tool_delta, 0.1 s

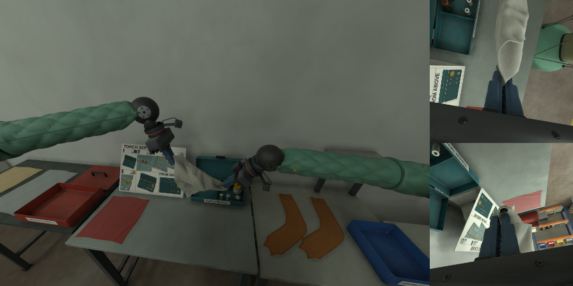R 45 429 424, -65 74 18, -27 0 -96, 3. L -165 337 453, 31 95 -4, -13 0 -99, 2. Camera 717, 0 49 87, 100 0 0

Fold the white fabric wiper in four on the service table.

R500500500500500500502 L500500500500500500498
